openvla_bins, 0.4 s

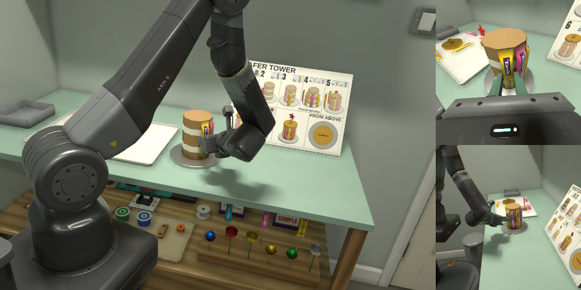R -35 -13 1047, -46 -4 88, 88 -16 45, 23. Base. Camera 561, 9 -88 -46

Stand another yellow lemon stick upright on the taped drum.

127 128 129 128 128 127 89 128 128 128
